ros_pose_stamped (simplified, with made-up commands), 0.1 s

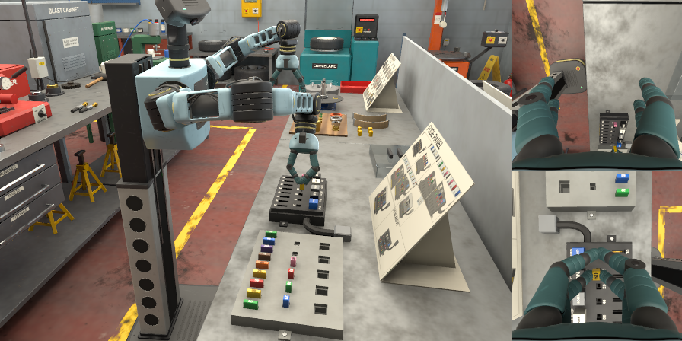R 434 -191 980, -5 -43 -90, -99 11 1, 0, tips 19 -3 129, 19 6 131, -19 10 130, -19 -12 130. L 381 309 1129, 0 0 -100, 99 -11 0, 112, tips 19 66 131, 19 -66 131, -19 -66 131, -19 66 131. Base. Camera 396 -1248 1473, -8 91 -40, 100 8 -1
right_pose: {position: {x: 0.4336, y: -0.1912, z: 0.9797}, orientation: {x: 0.652, y: -0.725, z: 0.147, w: 0.168}}
right_gripper: {position: 0.0000}
right_thumb: {thumb_x: 0.0186, thumb_y: -0.0028, thumb_z: 0.1290}
right_index: {index_x: 0.0186, index_y: 0.0059, index_z: 0.1314}
right_middle: {middle_x: -0.0186, middle_y: 0.0096, middle_z: 0.1301}
right_ring: {ring_x: -0.0186, ring_y: -0.0117, ring_z: 0.1301}
left_pose: {position: {x: 0.3812, y: 0.3094, z: 1.1285}, orientation: {x: -0.745, y: -0.667, z: 0.000, w: 0.003}}
left_gripper: {position: 0.1117}
left_thumb: {thumb_x: 0.0186, thumb_y: 0.0661, thumb_z: 0.1310}
left_index: {index_x: 0.0186, index_y: -0.0661, index_z: 0.1310}
left_middle: {middle_x: -0.0186, middle_y: -0.0661, middle_z: 0.1310}
left_ring: {ring_x: -0.0186, ring_y: 0.0661, ring_z: 0.1310}
base: {forward: 0.0000, left: 0.0000, turn_left: 0.000}

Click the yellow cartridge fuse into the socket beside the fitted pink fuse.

right_pose: {position: {x: 0.4386, y: -0.1227, z: 0.9772}, orientation: {x: 0.653, y: -0.726, z: 0.144, w: 0.164}}
right_thumb: {thumb_x: 0.0186, thumb_y: 0.0218, thumb_z: 0.1122}
right_index: {index_x: 0.0186, index_y: -0.0349, index_z: 0.0965}
right_middle: {middle_x: -0.0186, middle_y: -0.0286, middle_z: 0.1005}
right_ring: {ring_x: -0.0186, ring_y: 0.0267, ring_z: 0.1015}
left_pose: {position: {x: 0.3813, y: 0.3097, z: 1.1285}, orientation: {x: -0.745, y: -0.667, z: 0.001, w: 0.002}}
base: {forward: 0.0000, left: 0.0001, turn_left: 0.000}
